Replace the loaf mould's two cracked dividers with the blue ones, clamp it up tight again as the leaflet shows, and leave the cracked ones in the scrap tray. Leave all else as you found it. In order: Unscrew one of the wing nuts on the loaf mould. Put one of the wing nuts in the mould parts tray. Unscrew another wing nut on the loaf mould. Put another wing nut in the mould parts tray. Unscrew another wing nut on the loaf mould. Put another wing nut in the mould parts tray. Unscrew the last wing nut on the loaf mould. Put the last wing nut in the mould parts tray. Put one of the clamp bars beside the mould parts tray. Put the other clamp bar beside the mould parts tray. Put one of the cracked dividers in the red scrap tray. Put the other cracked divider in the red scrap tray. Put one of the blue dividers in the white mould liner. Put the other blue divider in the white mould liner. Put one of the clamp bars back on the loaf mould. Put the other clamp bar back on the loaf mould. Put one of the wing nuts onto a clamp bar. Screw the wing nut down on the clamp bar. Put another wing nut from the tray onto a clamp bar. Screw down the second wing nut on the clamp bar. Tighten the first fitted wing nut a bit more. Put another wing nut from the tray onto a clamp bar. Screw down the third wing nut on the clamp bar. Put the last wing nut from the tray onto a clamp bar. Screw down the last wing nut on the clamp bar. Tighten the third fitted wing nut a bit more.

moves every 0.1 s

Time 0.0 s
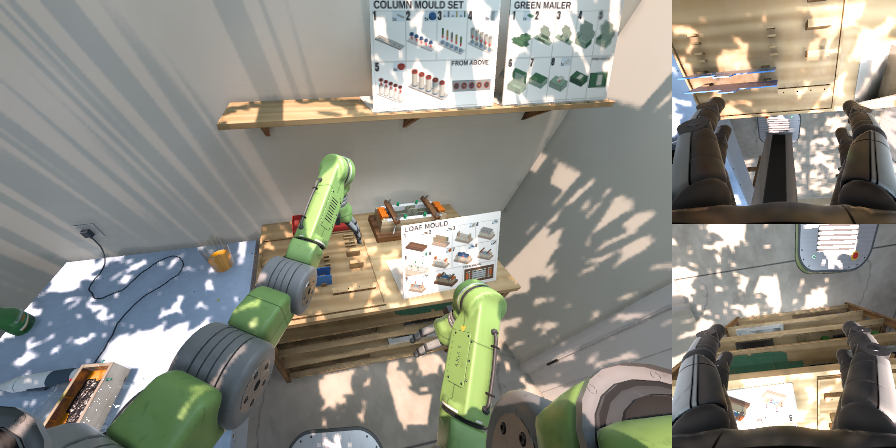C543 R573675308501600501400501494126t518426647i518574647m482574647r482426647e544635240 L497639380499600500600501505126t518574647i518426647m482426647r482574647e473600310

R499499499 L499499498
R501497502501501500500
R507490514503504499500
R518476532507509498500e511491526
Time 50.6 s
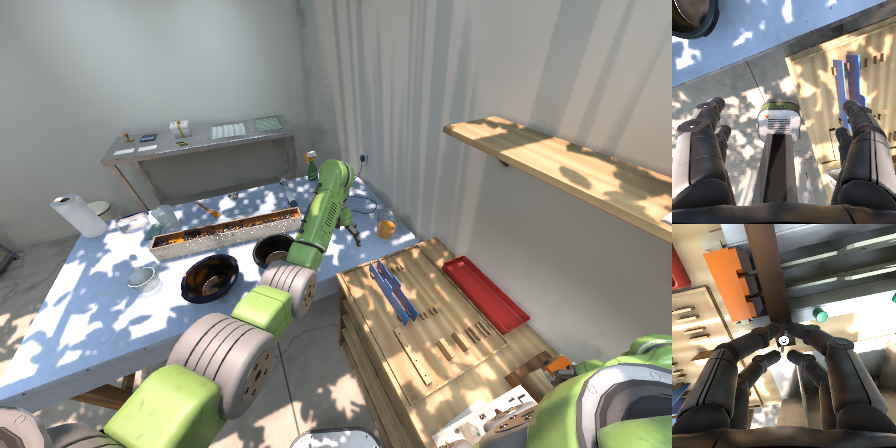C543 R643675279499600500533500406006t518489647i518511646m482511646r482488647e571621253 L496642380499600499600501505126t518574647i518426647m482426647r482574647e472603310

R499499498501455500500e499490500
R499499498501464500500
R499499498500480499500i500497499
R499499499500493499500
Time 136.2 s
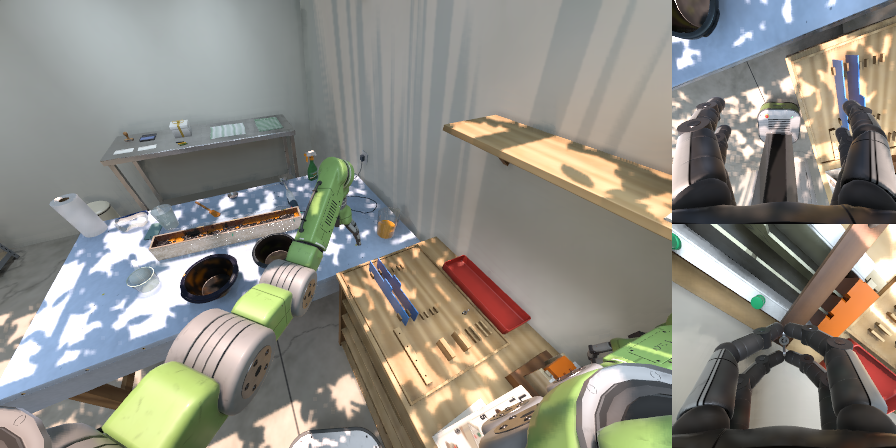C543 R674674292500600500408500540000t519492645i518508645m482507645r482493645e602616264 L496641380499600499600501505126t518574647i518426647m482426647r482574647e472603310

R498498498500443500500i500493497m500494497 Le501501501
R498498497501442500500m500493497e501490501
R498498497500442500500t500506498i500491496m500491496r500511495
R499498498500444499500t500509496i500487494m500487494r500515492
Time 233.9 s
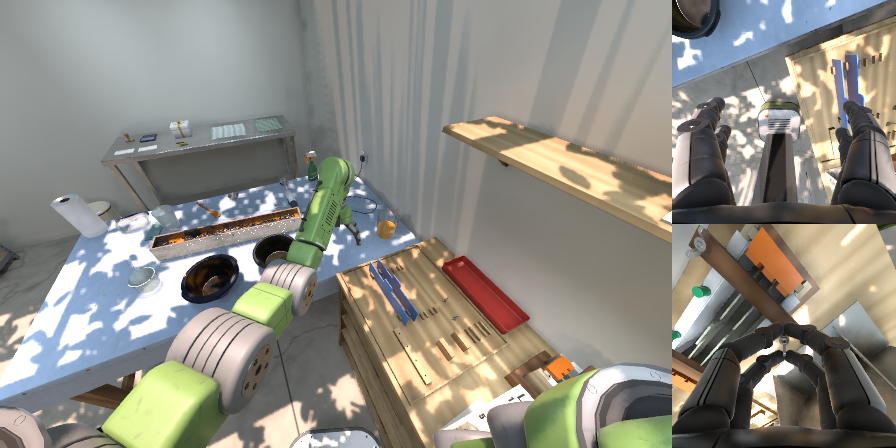C543 R662667236500600500469500405000t519493646i518507646m482507646r482493646e586611241 L496641380499600499600501505126t518574647i518426647m482426647r482574647e472602311

R486495528500495500500
R482495538500494500500
R481497542501493500500
R481499542501493500500
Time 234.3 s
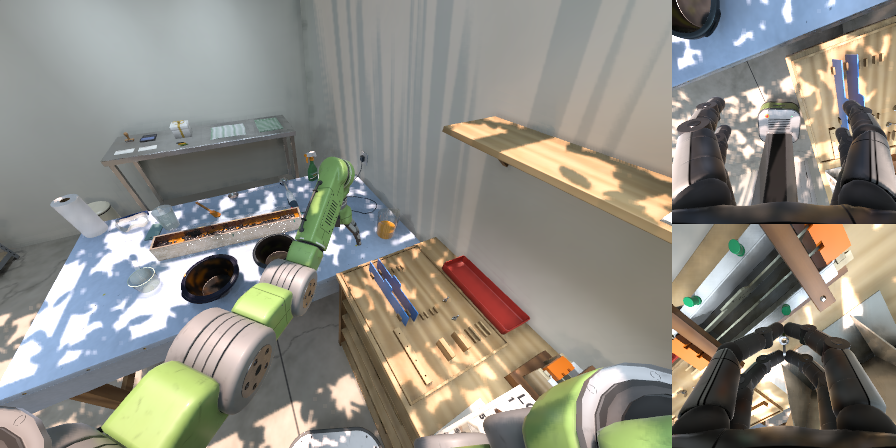C543 R656666252500600500478501403000t519493646i518507646m482507646r482493646e579612245 L496641380499600499600501505126t518574647i518426647m482426647r482574647e472602311

R482500540500493500500e488509512
R482499541500493501500
R482499542501493501500
R483498542501494500500
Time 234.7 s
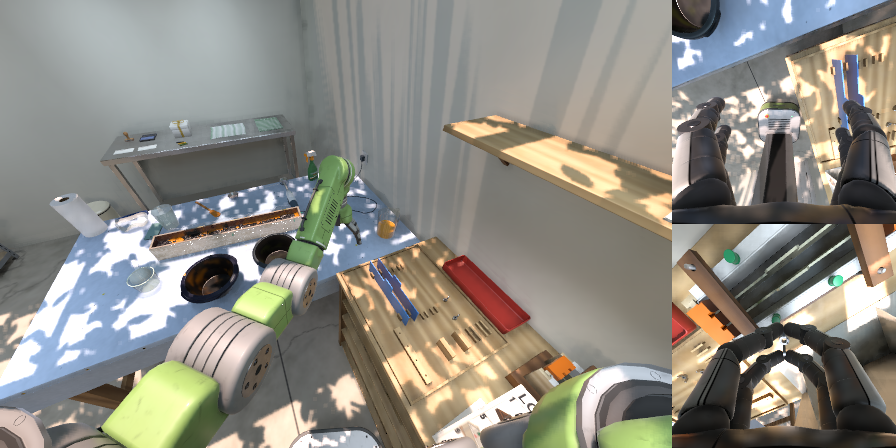C543 R648665269500600500488500401000t519493646i518507646m482507646r482493646e574614250 L496640380499600500600501505126t518574647i518426647m482426647r482574647e473602311

R482500542501494500500
R481500542501493500500
R482499542501493501500
R483500541501493501500t499506497i500492496m500493497r500507496
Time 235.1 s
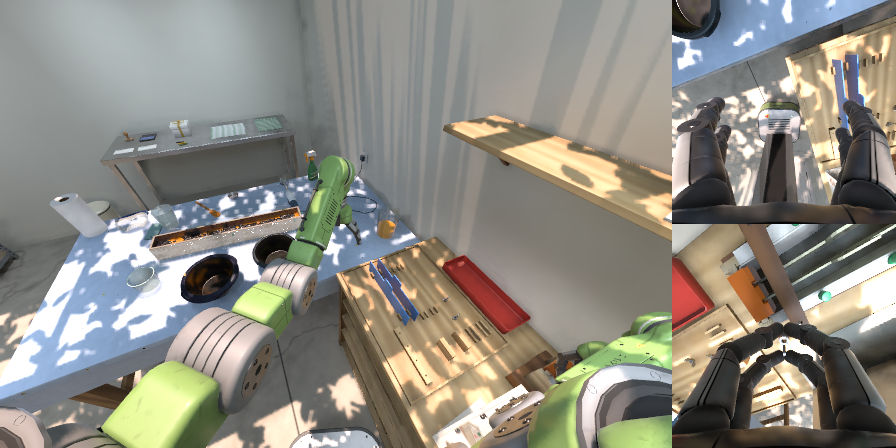C543 R641665288500600500497500400000t519493646i518507646m482507646r482493646e572615255 L497640380499600499600501505126t518574647i518426647m482426647r482574647e473602311

R483501541501493500500i500491496m500491497r500509496
R482503541500493500500m500492497r500508496
R482505542501493500500t500506498i500491497
R482507542501493500500i500491496
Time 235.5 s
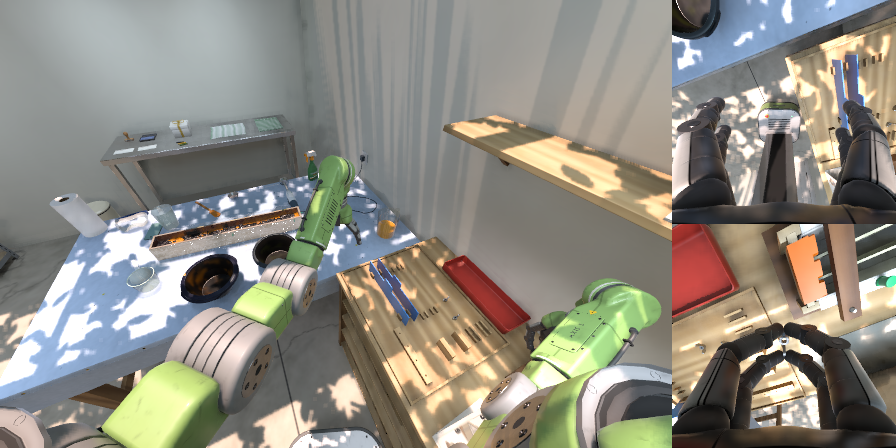C543 R634668305500600500507500400000t518493646i518508646m482507646r482493646e571616261 L497640380499600499600501505126t518574647i518426647m482426647r482574647e473602311

R483509541501493500500t500507497i500489496m500490496r500510496
R483510540501493500500t500508496i500488494m500489495r500511495
R483510540501493500500i500487494m500488495r500512495
R484511540501492500500
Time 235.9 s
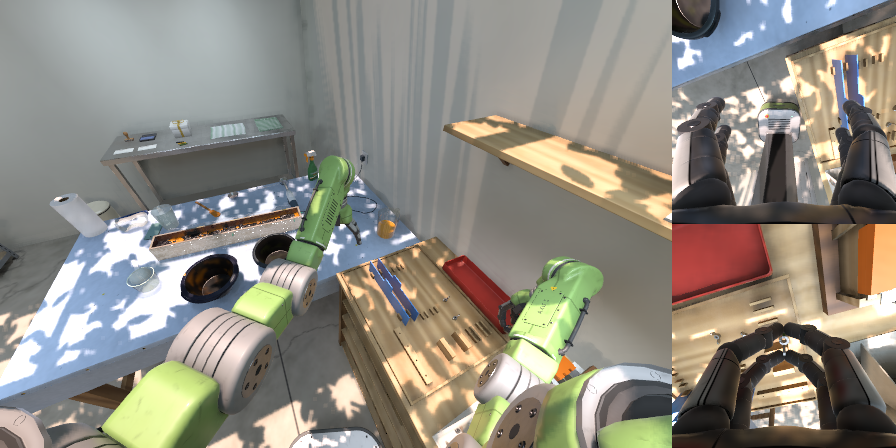C543 R627672323499600500518500402000t519493646i518507646m482507646r482493646e572617268 L497640380499600500600501505126t518574647i518426647m482426647r482574647e473602311

R484512540501493500500t500508496
R483513541501493500500m500489495
R482514544501494499500
R481515546501494499500
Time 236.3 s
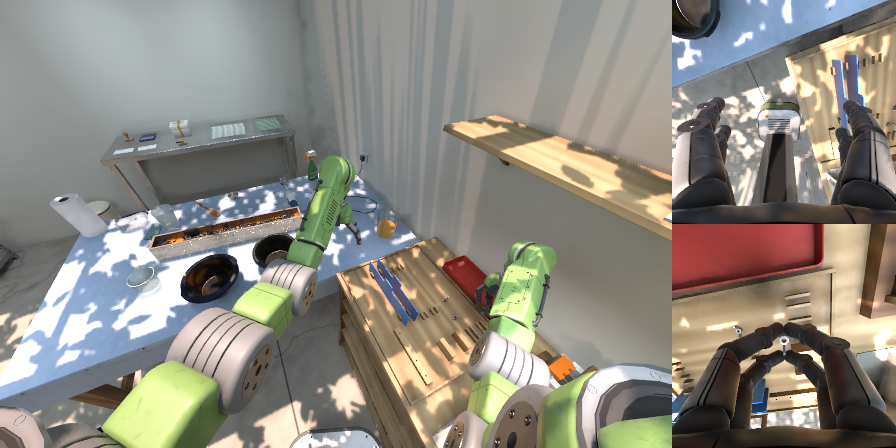C543 R620678341500600499527499404000t519493646i518507646m482507646r482493646e573618278 L497640380499600500600501505126t518574647i518426647m482426647r482574647e473602311

R481518546501494500500
R482520545502494500500
R485523538502494500500
R488526529502494499500
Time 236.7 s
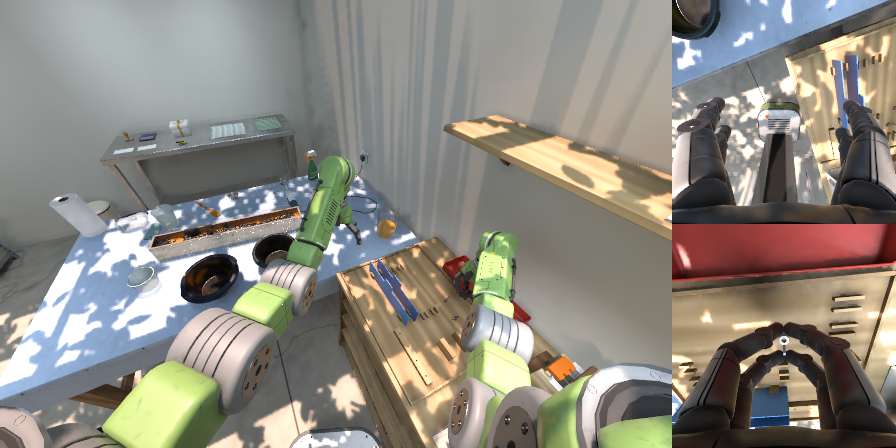C543 R614686357499600499535500406000t519493646i518507646m482507646r482493646e574616291 L497640380499600500600501505126t518574647i518426647m482426647r482574647e473602310

R493530517502495499500
R497532507
R499530501502499500500e504501508
R499525498
